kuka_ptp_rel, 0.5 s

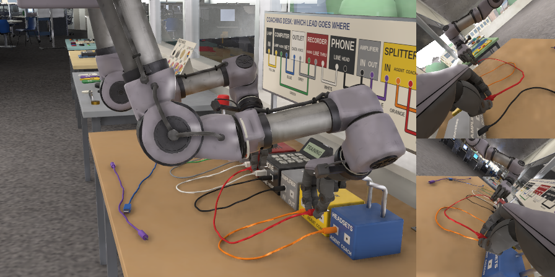R joints 11 10 89 61 -100 -86, 426 -185 909, -1 23 -97, -9 97 23, 7, tips 16 36 124, 21 59 125, 5 58 124, -12 43 55, -28 40 51. L joints 3 -3 100 48 -97 -80, 398 102 910, 1 -22 -97, -2 97 -22, 7, tips 15 -36 124, 21 -58 125, 5 -58 125, -12 -43 56, -28 -40 51. Torso joints 603. Base. Camera 27 -1033 1291, 21 94 -26, 98 -22 0

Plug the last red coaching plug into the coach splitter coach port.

R: PTP_REL {A1 2.02, A2 -1.54, A3 -11.02, A4 -2.81, A5 5.93, A6 -12.86}
R: GRIP(0.0)
L: PTP_REL {A1 0.09, A2 0.00, A3 -0.08, A4 0.00, A5 0.01, A6 -0.01}
L: GRIP(0.0)
